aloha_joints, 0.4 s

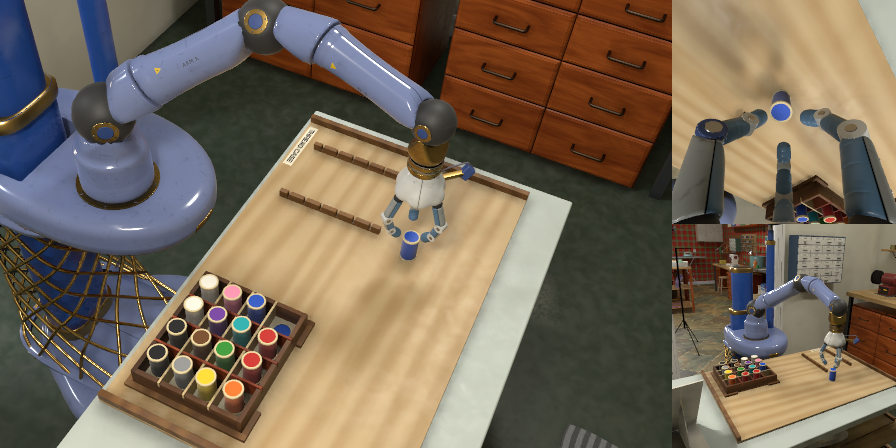R joints -39 54 -51 67 41 76 64, 621 129 101, 0 -1 -100, 29 -96 1, 44, tips 0 -30 147, 26 15 147, -26 15 147. Torso joints 467. Base. Camera 849 -806 1172, -25 61 -75, 90 43 6
[-0.676, 0.950, -0.896, 1.174, 0.708, 1.326, 1.121, 0.31, 0.000, -0.030, 0.147, 0.026, 0.015, 0.147, -0.026, 0.015, 0.147, 0.467, 0.000, 0.000, 0.000]

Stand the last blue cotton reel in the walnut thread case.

[-0.672, 0.969, -0.881, 1.157, 0.720, 1.311, 1.133, 0.31, 0.000, -0.030, 0.147, 0.025, 0.015, 0.147, -0.025, 0.015, 0.147, 0.467, 0.000, 0.000, 0.000]
